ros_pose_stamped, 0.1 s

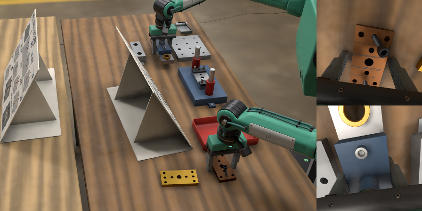R 701 -142 29, 0 0 -100, 92 39 0, 56. L 408 497 12, 1 0 -100, 92 39 1, 74. Camera 508 1461 958, 9 -79 -61, -99 -16 5
right_pose: {position: {x: 0.7011, y: -0.1416, z: 0.0286}, orientation: {x: 0.551, y: 0.835, z: 0.002, w: 0.001}}
right_gripper: {position: 0.0560}
left_pose: {position: {x: 0.4083, y: 0.4967, z: 0.0123}, orientation: {x: 0.551, y: 0.835, z: 0.002, w: 0.002}}
left_gripper: {position: 0.0736}

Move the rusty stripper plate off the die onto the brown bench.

right_pose: {position: {x: 0.7003, y: -0.1413, z: 0.0366}, orientation: {x: 0.551, y: 0.835, z: 0.003, w: 0.001}}
right_gripper: {position: 0.0459}
left_pose: {position: {x: 0.4073, y: 0.4971, z: 0.0269}, orientation: {x: 0.551, y: 0.834, z: 0.003, w: 0.003}}
left_gripper: {position: 0.0739}
